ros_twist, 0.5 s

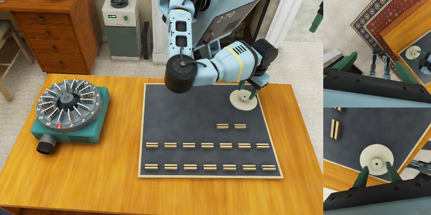R 386 -151 62, 0 0 -100, -100 -5 0, 50. L 407 145 284, 0 0 -100, 0 -100 0, 110. Base. Camera 736 -804 818, -50 34 -80, 56 83 0

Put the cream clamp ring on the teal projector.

right_twist: {linear: {x: 0.004, y: -0.004, z: -0.050}, angular: {x: 0.00, y: -0.01, z: 0.01}}
right_gripper: {position: 0.047}
left_twist: {linear: {x: 0.000, y: 0.000, z: 0.000}, angular: {x: 0.00, y: 0.00, z: 0.00}}
left_gripper: {position: 0.110}
cmd_vel: {linear: {x: 0.000, y: 0.000}, angular: {z: 0.000}}
